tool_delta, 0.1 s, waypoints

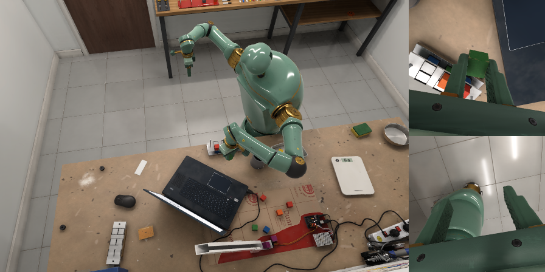R -98 1124 1184, 0 100 0, -17 0 99, 68. L 130 1128 583, 1 100 -3, -84 0 -53, 24. Base. Camera 2036, 0 85 53, 100 0 0

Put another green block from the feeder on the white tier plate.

R500499500500501500500 L395486500500497531476 B500500500
